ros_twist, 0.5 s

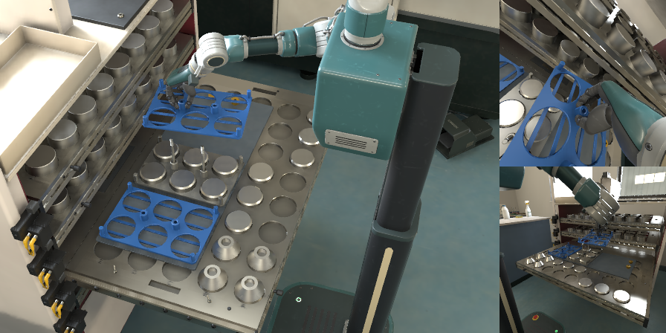R 542 -246 203, -5 1 -100, 100 -3 -5, 13, tips 15 34 123, 25 62 125, 6 63 125, -10 43 56, -22 42 51. Base. Camera -23 999 1394, 19 -66 -73, -96 -29 1

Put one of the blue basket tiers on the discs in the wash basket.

twist: {linear: {x: 0.007, y: 0.141, z: -0.003}, angular: {x: 0.00, y: 0.05, z: 0.00}}
gripper: {position: 0.000}
thumb: {thumb_x: 0.002, thumb_y: 0.002, thumb_z: -0.001}
index: {index_x: 0.000, index_y: 0.000, index_z: 0.000}
middle: {middle_x: 0.000, middle_y: 0.000, middle_z: 0.000}
ring: {ring_x: 0.000, ring_y: 0.000, ring_z: 0.000}
little: {little_x: 0.000, little_y: 0.000, little_z: 0.000}
cmd_vel: {linear: {x: 0.000, y: 0.000}, angular: {z: 0.000}}
